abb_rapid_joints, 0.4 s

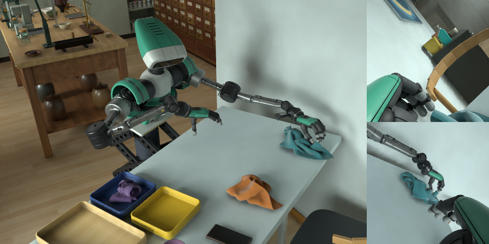R joints 76 74 -45 128 98 -53 -4, 479 -132 204, 18 25 -95, 54 78 31, 96, tips 15 -12 123, 21 106 124, 4 106 125, -13 107 122, -28 105 102. L joints 78 19 -33 36 76 -26 -41, 859 231 66, 54 -18 -82, -78 26 -57, 25, tips 15 -27 124, 21 -67 125, 4 -67 126, -13 -68 122, -27 -70 109. Torso joints 140. Base. Camera 1370 -1425 1075, -55 69 -47, 80 59 -6
T_ROB_R: MoveAbsJ [76.1,74.3,-44.9,128.3,97.6,-52.9,-4.1], vmax, fine, tool0;
T_ROB_R: g_MoveTo 96.0;
T_ROB_R: Set_thumb [15.1,-12.1,122.7];
T_ROB_R: Set_index [21.3,105.8,124.2];
T_ROB_R: Set_middle [4.1,106.3,125.3];
T_ROB_R: Set_ring [-12.6,107.2,122.0];
T_ROB_R: Set_little [-28.0,104.5,102.1];
T_ROB_L: MoveAbsJ [78.0,19.1,-33.1,35.7,76.0,-25.5,-40.5], vmax, fine, tool0;
T_ROB_L: g_MoveTo 25.3;
T_ROB_L: Set_thumb [15.1,-26.7,123.9];
T_ROB_L: Set_index [21.1,-67.0,125.1];
T_ROB_L: Set_middle [4.1,-67.2,125.5];
T_ROB_L: Set_ring [-12.8,-67.7,121.7];
T_ROB_L: Set_little [-27.4,-69.7,109.1];
Set_torso [139.8];
Set_base [0.0,0.0,0.0];

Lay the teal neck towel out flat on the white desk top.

T_ROB_R: Set_index [21.2,105.9,124.4];
T_ROB_R: Set_middle [4.1,106.4,125.2];
T_ROB_R: Set_little [-28.0,104.6,101.8];
T_ROB_L: MoveAbsJ [78.1,18.6,-32.8,34.8,76.6,-25.2,-41.8], vmax, fine, tool0;
T_ROB_L: g_MoveTo 25.7;
T_ROB_L: Set_thumb [15.2,-26.3,123.8];
T_ROB_L: Set_index [21.1,-66.7,125.2];
T_ROB_L: Set_middle [4.2,-66.7,125.2];
T_ROB_L: Set_ring [-12.8,-68.5,121.7];
T_ROB_L: Set_little [-27.4,-70.1,108.9];
Set_base [0.2,0.0,0.0];
